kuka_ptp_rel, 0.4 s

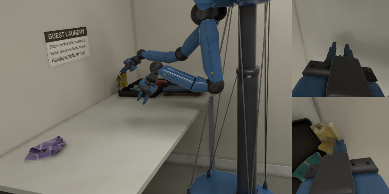R joints 8 38 58 10 -43 -102, 827 -299 173, 81 0 -59, 59 1 81, 3. L joints 6 -14 129 8 -85 -96, 442 223 116, 50 -8 -86, -86 0 -50, 28. Torso joints 728. Base. Camera -262 1768 601, 39 -88 -27, -92 -38 -8

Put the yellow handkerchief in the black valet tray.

R: PTP_REL {A1 0.09, A2 0.37, A3 -5.15, A4 1.88, A5 5.91, A6 -1.93}
R: GRIP(1.3)
